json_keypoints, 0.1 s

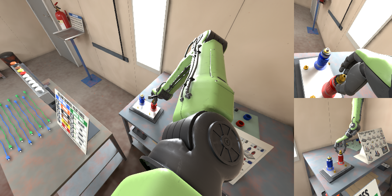R 377 -504 985, 8 5 -100, 72 -70 2, 32, tips 15 23 124, 24 70 125, 7 71 126, -10 40 65. Base. Head -52 50. Camera 97 -61 1630, 40 -51 -77, -79 -61 0
{"arm": {"points": [367.5, -509.8, 1104.3, 358.0, -486.1, 984.2, 395.3, -522.4, 985.4], "thumb": [14.5, 23.2, 124.2], "index": [24.0, 70.0, 125.3], "middle": [6.6, 70.6, 125.6], "ring": [-10.2, 40.3, 65.0]}, "base": [0.0, 0.0, 0.000], "head": [-0.909, 0.873]}

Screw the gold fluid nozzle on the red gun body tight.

{"arm": {"points": [374.3, -506.0, 1105.4, 356.3, -488.1, 985.2, 398.5, -519.7, 985.7], "thumb": [14.7, 22.4, 124.2], "index": [23.9, 69.4, 125.3], "middle": [6.6, 70.2, 125.6], "ring": [-10.3, 40.2, 65.5]}}
